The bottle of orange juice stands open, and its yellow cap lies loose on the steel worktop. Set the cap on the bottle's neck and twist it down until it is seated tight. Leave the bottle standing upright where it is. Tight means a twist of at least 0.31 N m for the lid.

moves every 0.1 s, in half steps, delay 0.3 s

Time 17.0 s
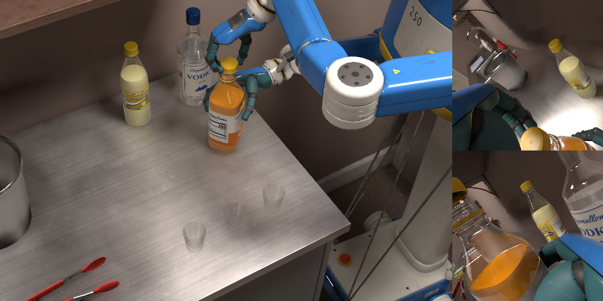C549 R508798541464526410407500538074t515503624i521591625m504592625e627788601 L508760541500600500594500534031t515478624i522431625m504431625e560713470

Rt500513500i500492500m500496500
Rt501528497i500482499m500491499
Rt502540493i499474497m500486498
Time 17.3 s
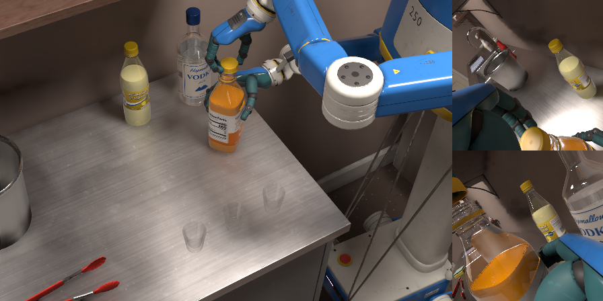C549 R508798541464526410407500538068t515506624i521589625m504589625e627788601 L508760541500600500594500534031t515478624i522431625m504431625e560713470

Ri499475498
Rt503540492i499473497m500484498 Lt505464487i497525491
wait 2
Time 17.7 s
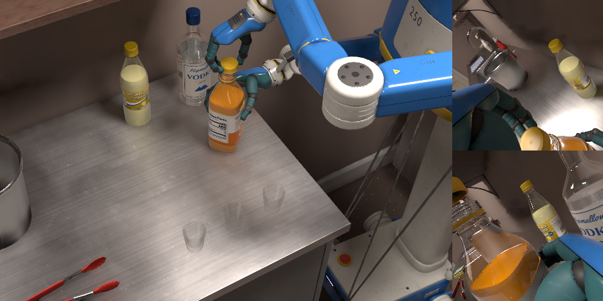C549 R508798541464526410407500538067t515507624i521588625m504589625e627788601 L508760541500600500594500534031t515478624i522431625m504431625e560713470

Lt503463486i500524492
hold
